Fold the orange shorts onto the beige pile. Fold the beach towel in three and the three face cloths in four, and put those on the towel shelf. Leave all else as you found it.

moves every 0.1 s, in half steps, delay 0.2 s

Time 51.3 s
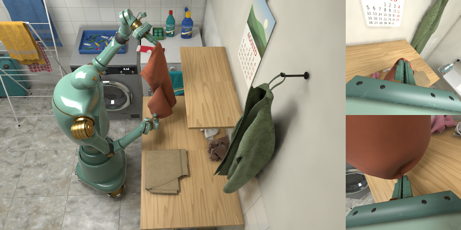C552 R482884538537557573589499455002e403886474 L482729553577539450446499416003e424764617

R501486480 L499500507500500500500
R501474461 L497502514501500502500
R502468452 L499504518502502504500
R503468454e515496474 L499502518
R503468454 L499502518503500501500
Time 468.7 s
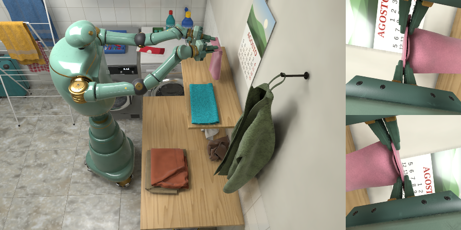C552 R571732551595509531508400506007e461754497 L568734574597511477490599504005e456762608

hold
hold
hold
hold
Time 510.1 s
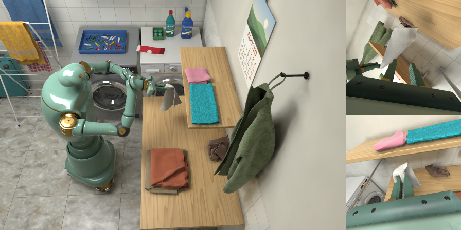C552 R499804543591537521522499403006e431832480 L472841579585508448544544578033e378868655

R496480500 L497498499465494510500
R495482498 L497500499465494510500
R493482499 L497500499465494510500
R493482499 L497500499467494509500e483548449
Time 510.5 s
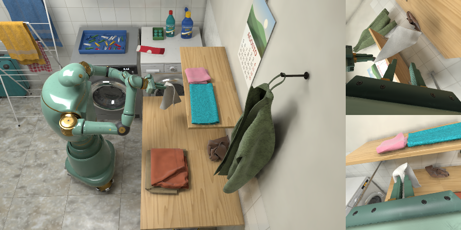C552 R498801543590537521523499403006e431830481 L471841579587502450538564567035e376875650

R495482498 L497498499465494510500
R495482498 L497498499465494510504
R493482499 L500498494466496507500
R493480499 L500500489466500506497
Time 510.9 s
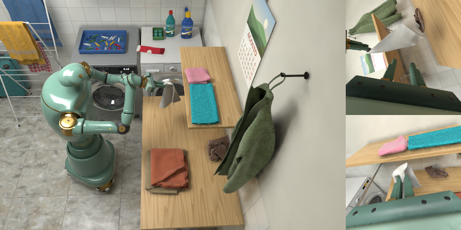C552 R497798543591537521523499403006e431828482 L471842579589496454530582550035e372884639

R494478500 L500500489466504506500
R494478500 L500502489466504506500
R493478499 L501500491466502506500
R494478496 L503500490466502506500
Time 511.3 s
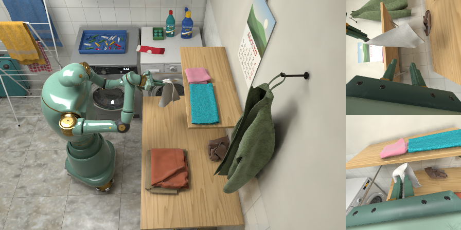C552 R496794542591537521522499403006e431825483 L471843577589489456525593527036e370890630

R495478498 L502498488465504504500
R494478500 L503500490465504504500
R493478499e499482498 L503500490466502506504
R495478498 L503500490466502506500
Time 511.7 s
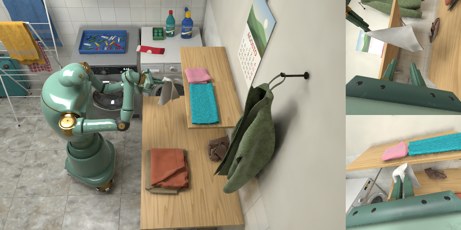C552 R495789542591537521523499403006e431822484 L472843574589481458522598502036e367895620

R495480498 L502502488466504506500
R494480500 L503502490466504506500
R494480500 L503502490466504506500
R491478499 L501500491466502506500
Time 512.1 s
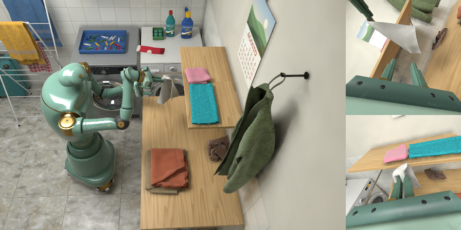C552 R494785542590537521522499403006e431819484 L472844572588474461518595476040e365897610

R491478499 L500500489466502506503e486506439
R494478500 L502500488467504503500e487502443
R494480500 L505500485470504500495e494500459
R493480499 L508498482472506496500e503498477
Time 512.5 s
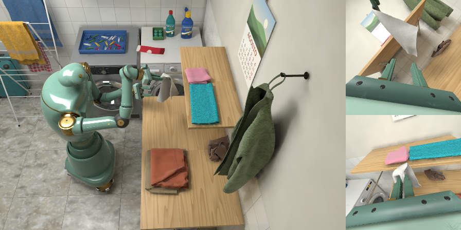C552 R492780542590537521522499403006e431815486 L473845569589467468513585449043e361899595

R493480499 L509498479476506495500
R496480500 L509496479478506494500
R494482500 L507496480478506494500
R493482499 L507496480478508494500
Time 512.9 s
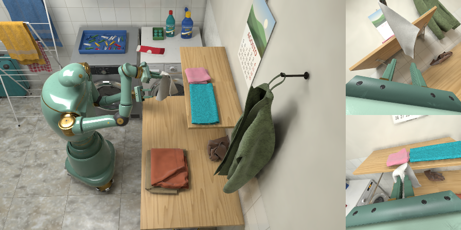C552 R492777542591537521522499403006e431813486 L475845565587460471513575435038e362899592

R493480499 L509496479476508495504
R493482499 L509498481476506495500
R493482499 L509498479475506493500
R493480499 L508498482478506494500
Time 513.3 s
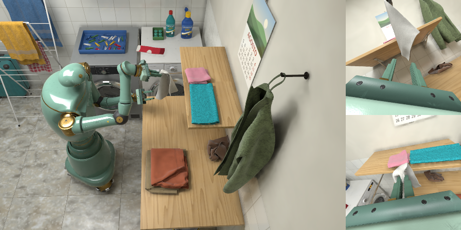C552 R490773542590537521523499403006e430809487 L477844560583450475512560421042e365897589

R493480499 L508496482478506494500
R493482499 L508498484478506494500
L505500487488504496503
hold
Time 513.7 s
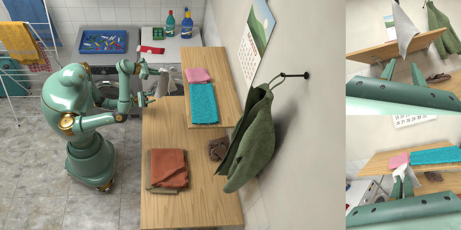C552 R489769541590537521523499403006e429807488 L479844556580443480511547412042e368897588

L498498501500500500496
hold
hold
hold
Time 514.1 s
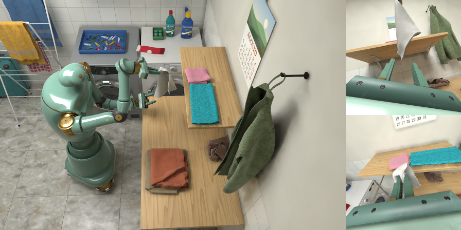C552 R489768541590537521523499403006e429806488 L480844554578441482511542410043e370896588

hold
hold
hold
R498496501
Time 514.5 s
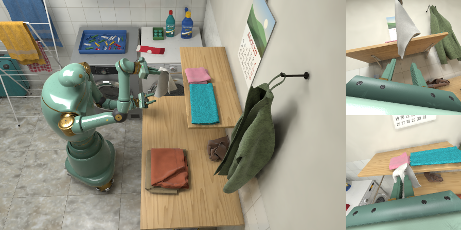C552 R489768541591537521522499403006e429806488 L480844554578441482511542410039e370896588

hold
R496498502
hold
hold
hold
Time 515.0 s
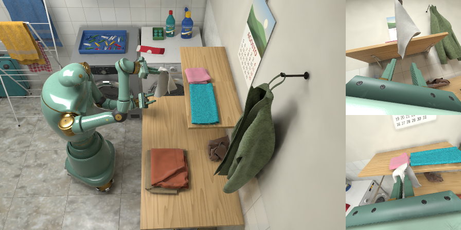C552 R489768541591537521522499403006e429806488 L480844555578441482511542410039e370896588

hold
hold
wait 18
L518486497500500500503
L538472493500500500497
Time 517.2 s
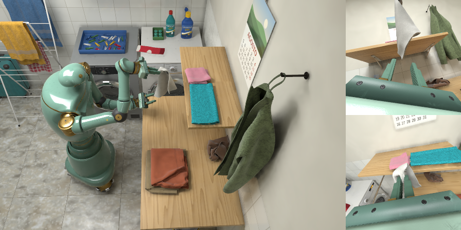C552 R489768541591537521522499403006e429806488 L480844555578441482511542410039e370896588

L546466492
L547468494
L547466494
L543468493
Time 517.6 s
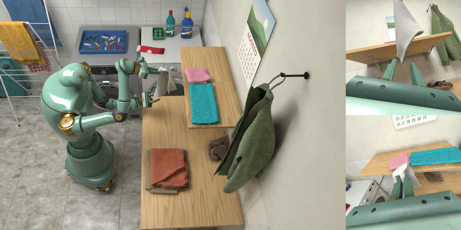C552 R489768541591537521522499403006e429806488 L488839553578440482511542410036e376893586

L526480494
L507492497500500500503
R497498499
L498500501500500500461
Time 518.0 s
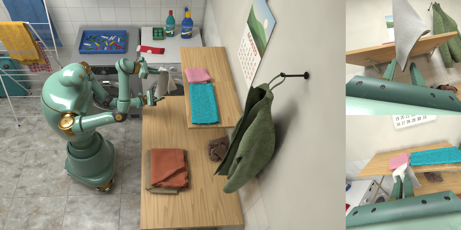C552 R489768541591537521522499403006e429806488 L495833552578440482511542410036e385889583

hold
hold
hold
hold
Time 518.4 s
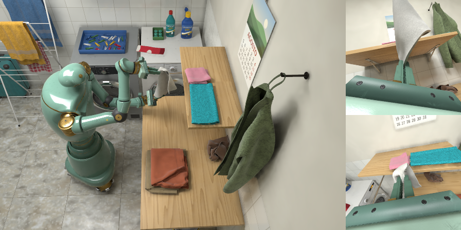C552 R489768541591537521522499403006e429806488 L495833552578440482511542410003e385888583

hold
hold
hold
hold
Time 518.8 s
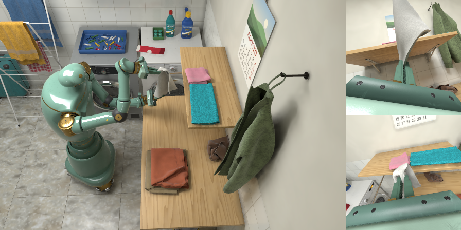C552 R489768541591537521522499403006e429806488 L495833552578440482511542410003e385888583

hold
hold
hold
hold
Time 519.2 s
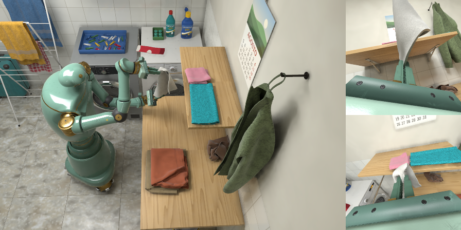C552 R489768541591537521522499403006e429806488 L495833552578440482511542410003e385888583

hold
hold
hold
hold
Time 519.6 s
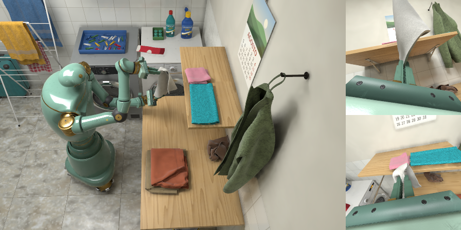C552 R489768541591537521522499403006e429806488 L495833552578440482511542410003e385888583

hold
hold
hold
hold
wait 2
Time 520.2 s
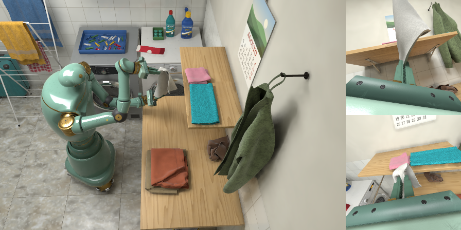C552 R489768541591537521522499403006e429806488 L495833552578440482511542410003e385888583

hold
hold
hold
hold
R497506488500496500500 L497490503510498503500
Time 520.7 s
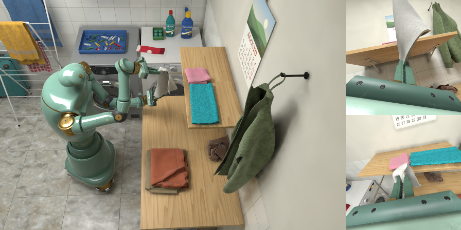C552 R489768541591537521522499403006e429806488 L495833552578440482511542410003e385888583

R495514478500494500500 L493480505520496507500
R494516470500494500500 L492476506525494507500
R494516470500494500500 L492476506526494506500
R495518472500494500500 L492478508526496506500
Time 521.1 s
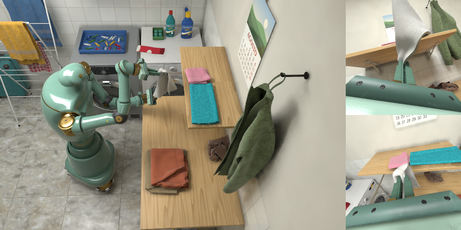C552 R488770538590537523525499403006e430809484 L494831553580445478511550414003e384889582

R497520471500494500500 L492478508526496506500
R497520471500494500500 L492478508526494506500
R496520469500494500500 L492478508526494506500
R495520472500494500500 L492478508525494507500e510494504
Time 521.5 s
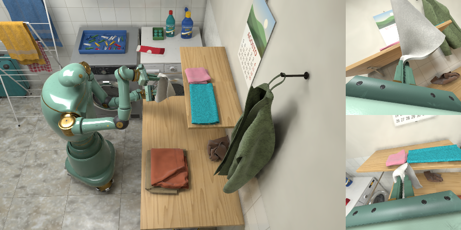C552 R488774533589537527529499404006e431814480 L493828555583452472511564424003e384888581

R495518472500492500500 L492478508526494506500e517494515
R495518472501494502500 L493478509526494506500e522494521
R495520472501494502500 L492478508526496505500e523492525
R493524479500492500500 L492478506529500501500e526492541
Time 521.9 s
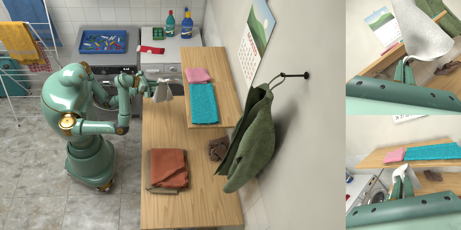C552 R487778526588537531533499406006e431820473 L492823557587463468510578438003e386887581

R492530486501492497500 L488480503532504498500e529490560
R491532489501492497500 L486482503533506497500e532488571
R492532490501490497500 L486480502533508495500e532484573
R491532489501490497500 L486478502533508495500e532478571
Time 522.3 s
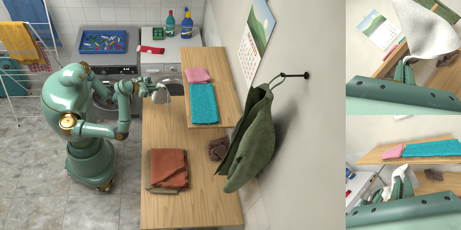C552 R486784522586536536539500408006e430829467 L489818559588472460510591459003e393885593

R493532488502492499500 L486478502534508494500e531472570
R493532488502492499500 L486478503534508494500
R491532489501490497500 L488480503534508494500
R493530488499490498500 L488480503533508495500
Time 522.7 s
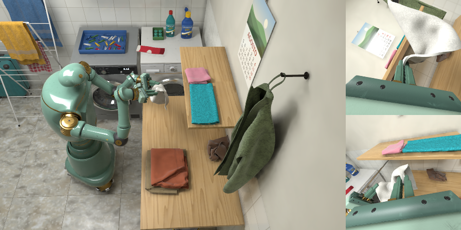C552 R484792519584535542545500411006e428837463 L487814560584481450511598481003e400879608

R493530488499492498500 L486480503533508495500
R491530489501492497500 L486478503534508494500
R491532489502490499500 L486478503534508494500
R493532488502490499500 L487480505534508494500e521450545
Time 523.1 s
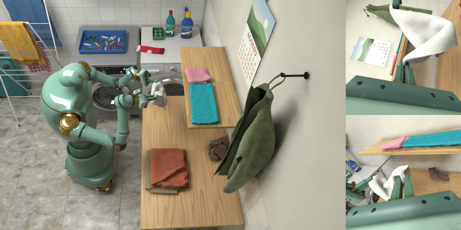C552 R483797517582533547550499413006e426843460 L485810561581489443514599501003e404872618

R492534490502490499500 L487484505533508497500
R492534490501490497500 L487484505533506497500
R491534493501490497500 L486482503532508493500
R489534500501492497500 L487484499530512488500
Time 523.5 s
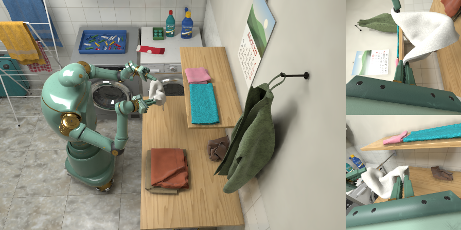C552 R481805515579532553556500417006e422851456 L482806562578502437518595525003e408862628

R490534506502492499500 L487488495526516485500
R489532511502490499500 L489488494525518483500
R489532511502490499500 L487488495525518481500
R489532511502490499500 L486488493523518482500
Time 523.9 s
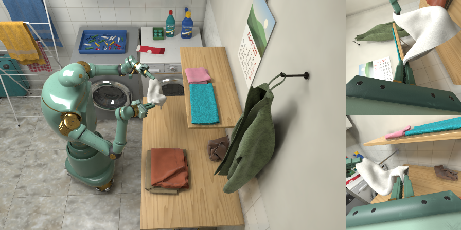C552 R479812514576530558561499420006e418859454 L480802561573510433527586543003e410853634

R489532511501490497500e480534508 L487490495523518482500
R489532511501490497500e479534511 L487490495525518483500
R487532512502490499500e478532509 L487488495525518481500
R487534512502490499500 L487490495525518481500
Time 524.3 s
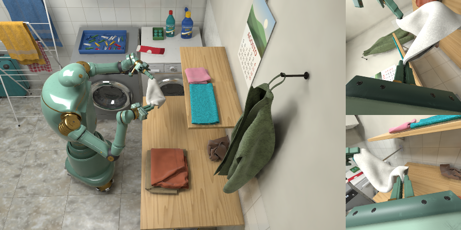C552 R477819517572529563566499425006e414866455 L478799560565514426544573552003e410847638

R489534511501492497500 L487492495525518481500
R491532510501492497500 L490490496523518482500
R492534512502490499500 L490490496524518484500e510480492
R491534510502490499500 L489490494524518484500e513486484
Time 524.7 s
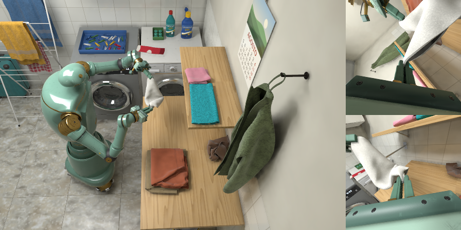C552 R475827519568527569571499430006e407874456 L476797558557521420561554558003e412841639

R489534509502490499500 L487490495525518481500e514484486
R489532511502490499500 L487492495525518481500
R490532513501490497500 L490492496523516482500
R489532511501492497500 L490490496523516482500
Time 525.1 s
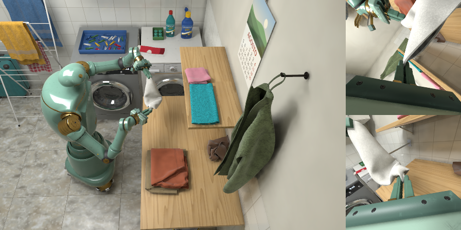C552 R473835522563525574576500435006e402879457 L473795557549529418575535557003e414837636

R490530508502492499528 L488492496524516484500
R493518505 L493494499515512489500
hold
L498498501
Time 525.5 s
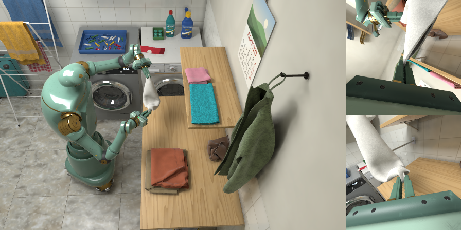C552 R471841524559524577580500440034e398883458 L471793555543537418584516552003e416832635

R497500497
R486504482499498498500e484506492 L496498500502506495500
R475510465501494497500e469510478 L496498500505512491500
R470514458502494499500 L495498498507514491500
